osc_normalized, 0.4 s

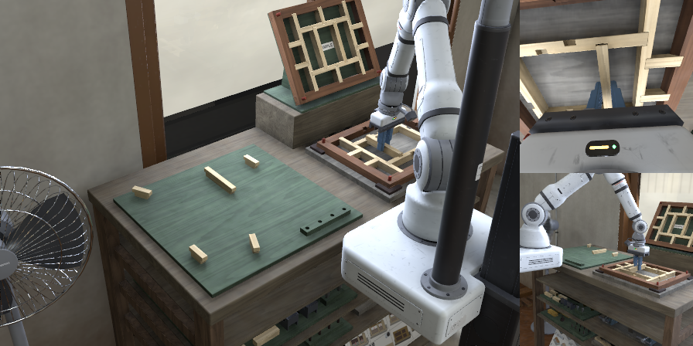R 529 -331 51, 2 -1 -100, -1 100 -1, 15. Camera -490 996 996, 65 -53 -54, -63 -78 1

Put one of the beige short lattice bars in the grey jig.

[-0.012, -0.003, -0.013, -0.002, 0.008, -0.004, 1.00]
